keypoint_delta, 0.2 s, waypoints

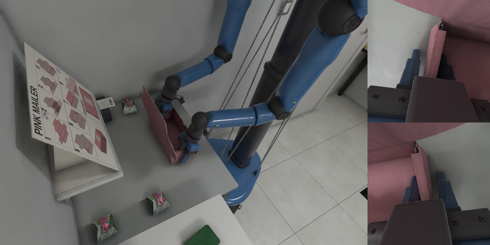R -68 851 782, -31 94 -12, -46 -3 89, 30. L 55 851 545, -28 94 -17, -46 3 89, 30. Base. Camera 875, 6 75 66, 100 -8 0

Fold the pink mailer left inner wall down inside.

R503494501498499501498499501 L501494501500500498500499499 B500500500
